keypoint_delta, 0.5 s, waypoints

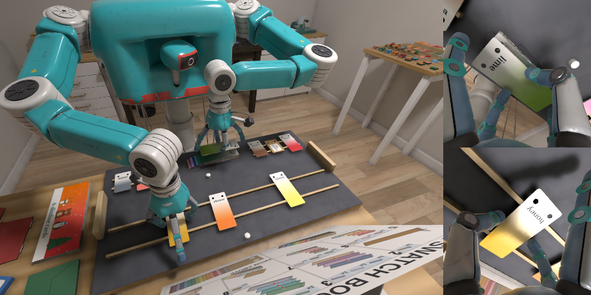R -113 456 265, 0 100 0, 95 0 31, 45, tips 0 -29 123, 91 0 113, 0 29 123, -96 0 108. L -6 418 503, 0 100 0, 32 0 -95, 30, tips 0 22 123, 75 0 122, 0 -22 123, -75 0 122. Base. Camera 495, 0 65 76, 100 1 0

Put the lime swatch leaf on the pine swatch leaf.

R500500500496500498504500501t500500500i503500497m500500500r500500500 L500517500495500514504500486t500492497i500500500m500512496r500500500 B500500500
